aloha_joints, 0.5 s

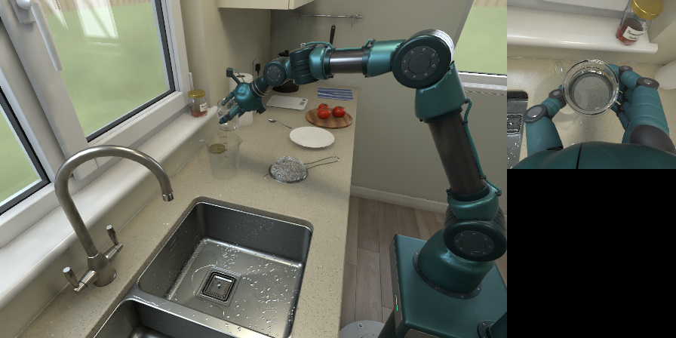R joints 15 27 82 -5 23 76, 774 -174 1127, 73 -11 -67, -1 -99 15, 66, tips 0 -44 144, 35 27 147, 12 40 147, -12 41 147, -35 36 147. Camera 402 654 1519, 26 -78 -57, -95 -32 0
[0.265, 0.469, 1.436, -0.095, 0.408, 1.327, 0.52, 0.000, -0.044, 0.144, 0.035, 0.027, 0.147, 0.012, 0.040, 0.147, -0.012, 0.041, 0.147, -0.035, 0.036, 0.147]

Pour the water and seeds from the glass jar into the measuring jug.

[0.268, 0.467, 1.441, -0.095, 0.395, 1.303, 0.40, 0.000, -0.009, 0.136, 0.035, 0.013, 0.143, 0.012, 0.025, 0.144, -0.012, 0.027, 0.145, -0.035, 0.021, 0.144]
